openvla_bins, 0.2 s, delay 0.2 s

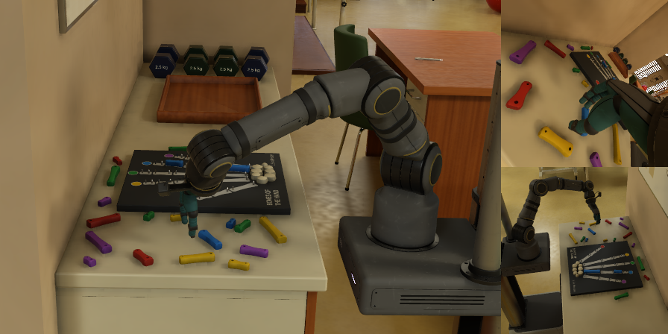R -112 106 1415, -5 91 41, -24 -41 88, 37, tips 13 14 105, 18 64 106, 3 64 106. Base. Camera 658, 4 -93 -35

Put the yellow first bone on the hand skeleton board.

130 132 122 128 128 128 115 128 128 128 128 128 128 128 128 128 128 128 128
